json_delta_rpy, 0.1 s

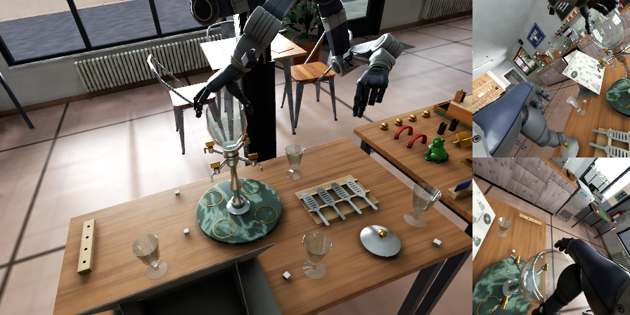R 433 -283 394, 0 0 -100, -37 -93 0, 96, tips 15 -24 116, 21 118 117, 4 118 118, -13 119 114, -27 113 96. L 501 97 331, 32 -39 -86, -56 66 -50, 48, tips 15 -4 124, 15 -89 125, 6 -43 74, -10 -40 66, -21 -39 59. Base. Camera 1110 -420 765, -78 18 -61, 30 95 -10

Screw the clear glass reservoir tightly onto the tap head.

{"right": {"position": {"x": 0.6, "y": 1.4, "z": -0.5}, "rotation": {"roll": 0.1, "pitch": 0.0, "yaw": 7.9}}, "left": {"grip": 0.49}}
